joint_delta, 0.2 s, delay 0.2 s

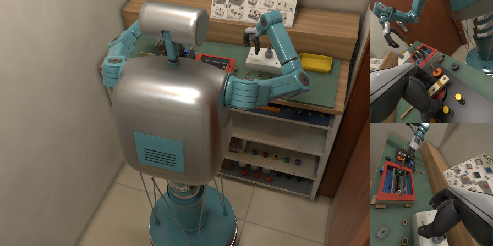R joints 65 33 -34 98 63 -87 -3, 570 -171 965, 0 0 -100, 71 71 0, 60, tips 15 9 124, 21 84 126, 4 84 125. L joints 78 29 -56 48 97 -93 -83, 581 231 866, -5 1 -100, 15 99 0, 47, tips 15 -15 124, 21 -78 126, 4 -76 125. Torso joints 250. Base. Camera -765 -413 1984, 60 29 -74, 32 -94 -10

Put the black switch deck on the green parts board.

R500500500501500500500499t500500500i500499500m500500500 L487491499487493513487485t502472493i499519496m500509497
